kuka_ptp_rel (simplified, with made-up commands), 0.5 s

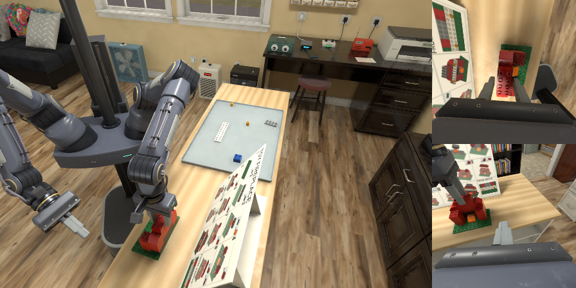R joints -19 41 -20 109 -66 -32 32, 578 -46 127, 61 59 -53, 69 -72 0, 0. L joints 8 51 29 71 -44 72 -7, 583 164 107, 0 0 -100, -59 -81 0, 41. Torso joints 530. Base. Camera 1012 210 765, -72 22 -66, 29 96 0

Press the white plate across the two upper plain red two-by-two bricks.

R: GRIP(1.4)
L: PTP_REL {A1 3.92, A2 -9.56, A3 1.21, A4 8.97, A5 2.87, A6 -0.06, A7 -1.23}
